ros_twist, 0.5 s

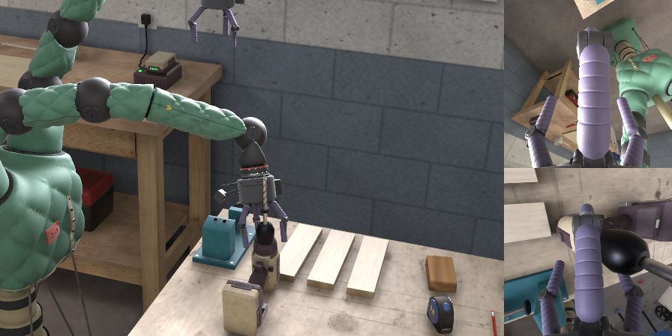R 762 -102 124, 27 -34 -90, 43 -80 42, 86. L 536 201 474, 0 0 -100, 0 -100 0, 102. Camera 1226 -1658 1120, -27 85 -45, 95 32 2

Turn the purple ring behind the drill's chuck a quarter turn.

right_twist: {linear: {x: 0.002, y: 0.001, z: -0.001}, angular: {x: 0.00, y: -0.01, z: -0.01}}
right_gripper: {position: 0.058}
left_twist: {linear: {x: 0.000, y: 0.000, z: 0.000}, angular: {x: 0.00, y: 0.00, z: 0.00}}
left_gripper: {position: 0.102}
